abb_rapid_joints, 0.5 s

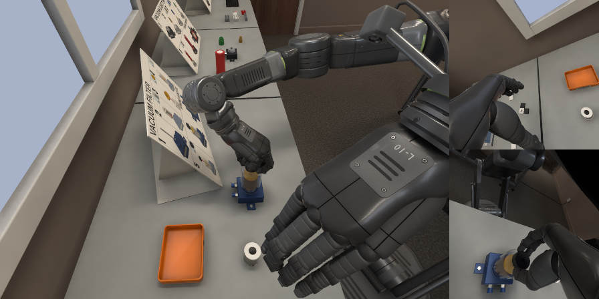R joints 78 33 -69 49 107 -111 -114, 511 -272 982, 0 1 -100, -71 71 0, 26, tips 16 27 124, 24 68 126, 6 68 126, -10 43 56, -22 42 51. L joints 82 -7 -35 70 20 -109 37, 583 -15 1201, 0 0 -100, -100 0 0, 96, tips 15 12 123, 21 -106 124, 4 -106 125, -13 -107 122, -28 -104 102. Torso joints 343. Camera 716 47 1457, -26 -62 -74, -91 42 -3
T_ROB_R: MoveAbsJ [78.1,33.1,-69.4,48.8,106.6,-110.9,-114.5], vmax, fine, tool0;
T_ROB_R: g_MoveTo 26.5;
T_ROB_R: Set_thumb [15.8,26.6,124.2];
T_ROB_R: Set_index [24.0,67.8,125.7];
T_ROB_R: Set_middle [5.6,68.2,125.7];
T_ROB_R: Set_ring [-10.3,43.2,56.0];
T_ROB_R: Set_little [-21.9,41.8,50.9];
T_ROB_L: MoveAbsJ [81.7,-6.8,-34.9,69.7,20.2,-109.2,37.4], vmax, fine, tool0;
T_ROB_L: g_MoveTo 96.0;
T_ROB_L: Set_thumb [15.0,12.0,123.1];
T_ROB_L: Set_index [21.1,-105.6,124.2];
T_ROB_L: Set_middle [4.0,-106.2,125.3];
T_ROB_L: Set_ring [-12.6,-106.9,121.5];
T_ROB_L: Set_little [-28.1,-104.4,102.2];
Set_torso [342.7];

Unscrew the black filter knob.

T_ROB_R: MoveAbsJ [78.3,33.1,-69.3,48.8,106.6,-111.0,-114.3], vmax, fine, tool0;
T_ROB_R: g_MoveTo 41.4;
T_ROB_R: Set_thumb [16.0,17.4,123.8];
T_ROB_R: Set_index [24.5,75.6,125.3];
T_ROB_R: Set_middle [6.0,77.3,124.9];
T_ROB_R: Set_ring [-10.3,42.7,58.0];
T_ROB_R: Set_little [-21.9,40.8,51.9];
T_ROB_L: MoveAbsJ [81.7,-6.8,-34.9,69.5,20.2,-109.1,37.4], vmax, fine, tool0;
